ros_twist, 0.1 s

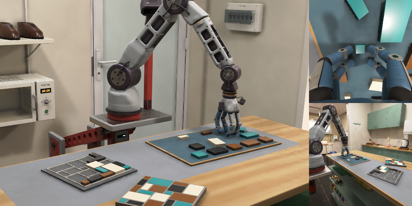R 720 245 26, 0 0 -100, 100 -4 0, 31, tips 18 -24 146, 18 23 147, -18 23 147, -18 -23 146. Camera 1945 -1087 570, -77 59 -23, 60 80 2

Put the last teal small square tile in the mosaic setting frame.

twist: {linear: {x: 0.000, y: 0.000, z: 0.000}, angular: {x: 0.00, y: 0.00, z: 0.00}}
gripper: {position: 0.028}
thumb: {thumb_x: 0.000, thumb_y: 0.027, thumb_z: 0.001}
index: {index_x: 0.000, index_y: -0.032, index_z: 0.001}
middle: {middle_x: 0.000, middle_y: -0.041, middle_z: -0.001}
ring: {ring_x: 0.000, ring_y: 0.033, ring_z: -0.001}
